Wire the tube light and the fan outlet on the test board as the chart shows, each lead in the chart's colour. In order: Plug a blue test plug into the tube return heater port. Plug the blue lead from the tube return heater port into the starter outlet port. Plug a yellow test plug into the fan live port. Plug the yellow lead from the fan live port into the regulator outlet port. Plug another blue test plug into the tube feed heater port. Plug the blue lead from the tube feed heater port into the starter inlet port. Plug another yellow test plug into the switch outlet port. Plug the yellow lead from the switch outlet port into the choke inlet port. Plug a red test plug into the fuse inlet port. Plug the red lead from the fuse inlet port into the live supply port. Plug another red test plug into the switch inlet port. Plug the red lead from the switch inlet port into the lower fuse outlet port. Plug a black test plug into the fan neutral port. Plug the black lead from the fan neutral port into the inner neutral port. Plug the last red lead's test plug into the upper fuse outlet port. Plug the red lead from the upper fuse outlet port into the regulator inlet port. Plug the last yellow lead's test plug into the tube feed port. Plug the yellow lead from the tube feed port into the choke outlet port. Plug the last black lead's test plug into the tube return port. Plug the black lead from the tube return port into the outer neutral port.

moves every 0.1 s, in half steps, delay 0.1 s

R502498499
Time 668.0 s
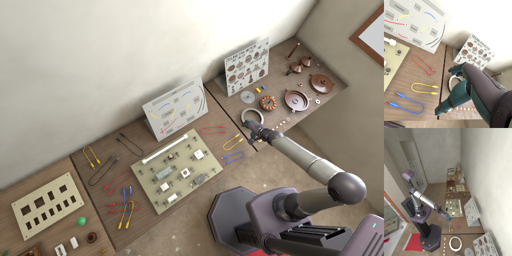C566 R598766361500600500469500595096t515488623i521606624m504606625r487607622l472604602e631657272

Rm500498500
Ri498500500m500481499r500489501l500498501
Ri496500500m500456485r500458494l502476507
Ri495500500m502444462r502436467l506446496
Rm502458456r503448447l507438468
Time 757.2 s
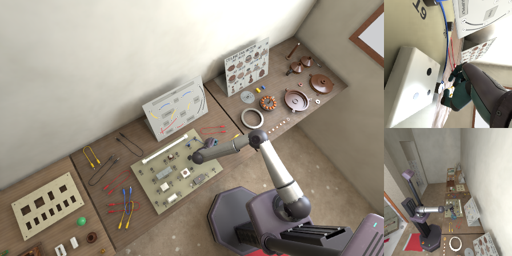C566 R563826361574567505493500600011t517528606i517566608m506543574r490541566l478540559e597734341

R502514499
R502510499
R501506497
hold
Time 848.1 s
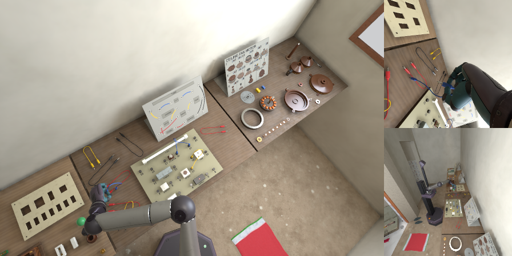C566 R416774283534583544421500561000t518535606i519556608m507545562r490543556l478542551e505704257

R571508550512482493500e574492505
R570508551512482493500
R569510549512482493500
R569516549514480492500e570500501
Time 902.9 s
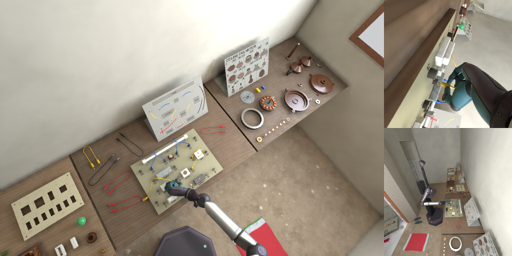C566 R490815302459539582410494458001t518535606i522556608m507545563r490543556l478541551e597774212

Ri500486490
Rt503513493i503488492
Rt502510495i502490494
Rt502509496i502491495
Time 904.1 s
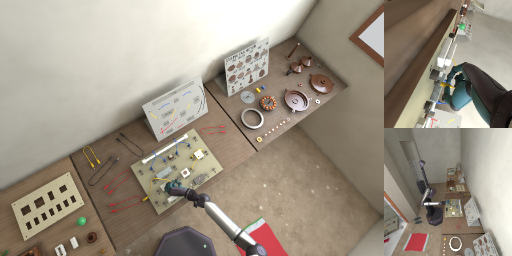C566 R490816302459539583410494458000t518535606i521556608m507545563r490543556l478541551e596775211

R499508498t504519489i503482487
R497508499
R497508499
R497510499e495516493
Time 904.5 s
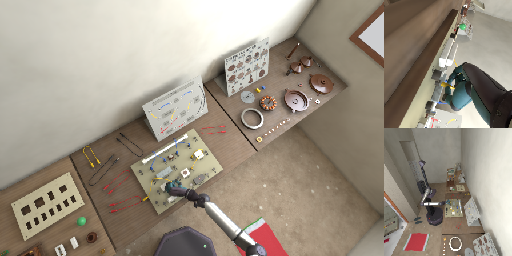C566 R491817302459539583409494458000t517535606i519556608m507545563r490543556l478541551e596776211

R499512498
R499512498
R499512498
R499510498
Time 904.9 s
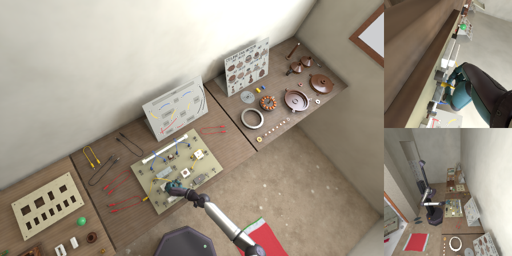C566 R491818302459539583409494458000t517536606i519556608m507545563r490543556l478541551e596778210

R499510498
R499512498
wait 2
R500500500
hold
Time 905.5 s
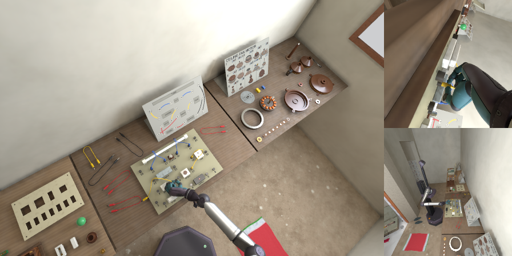C566 R491818302459539583409494458000t516536606i519556608m507545563r490543556l478541551e595778210

hold
hold
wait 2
R499498498t504512494i503488492
R499494498t501503499i501497499
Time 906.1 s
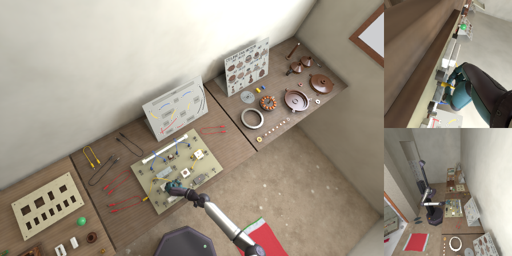C566 R491818302459539583409494458000t517536606i519556608m507545563r490543556l478541551e596778210

R499492498t500498500i500501500
R499490498t499496500i499504500
R502490495t499494500i499508500m500500501r500500501l500500501
R504488489t500494500i499508499m500499505r500498503l500499503
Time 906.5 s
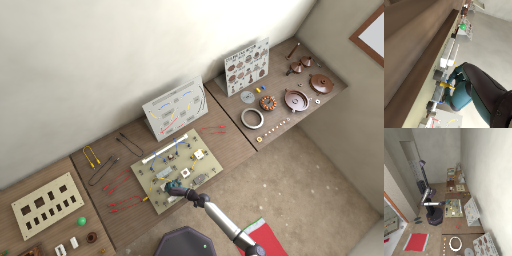C566 R491817302459539583409494458006t517532606i518560608m507545563r490543556l478541551e596777210

R507484482t500498500i499504499m500498507r500497504l501497504
R510476478i500501500m500498508r500499504l501498505
R511462474i500499500m499500506r500499503l501499503
R511450474m499500504
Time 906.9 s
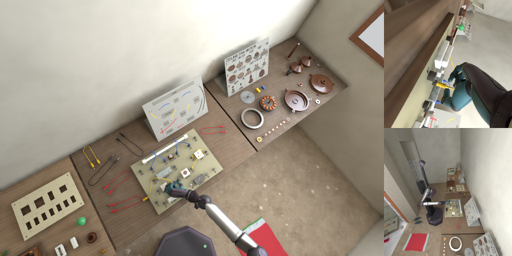C566 R492813299459539583409494458009t517530606i518564608m507543572r490541561l479539556e598774208

R511440476r500500502l500500502
R509440481m500500502r500500502
R505458487t501500500r500500502
Rr500500502l500500502
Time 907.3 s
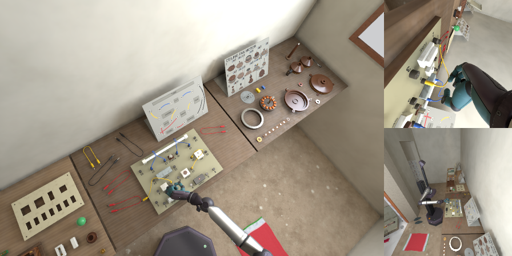C566 R494804296459539583409494458009t517530606i518564608m506543574r490541563l478539558e601766206

R500492496r500500502
Rr500500502
hold
hold
R495498493497506497500t500498500i500501500
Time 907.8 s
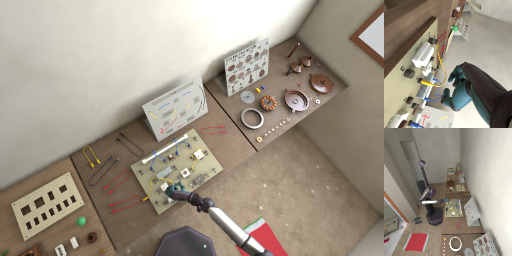C566 R494803295459539583409494458009t518530606i518564608m506543574r490540565l478539559e602765206

R488496488491510495500
R478492479484518494500i500501500
R470490470479524492500
R464490466475530491500
